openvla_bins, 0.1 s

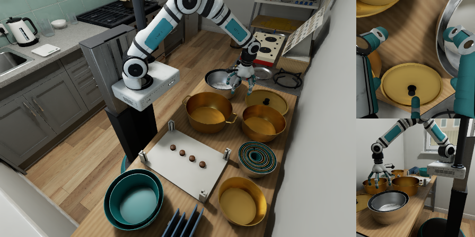R 377 -196 1084, 3 68 74, 73 -52 45, 136, tips 0 -76 147, 72 -23 147, 44 61 147, -44 61 147, -72 -23 147. Base. Camera 835, -3 -67 -74

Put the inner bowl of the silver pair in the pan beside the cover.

120 115 140 128 128 128 220 128 128 128 128 128 128 128 128 128 128 128 128 128 128 128 128 128 128
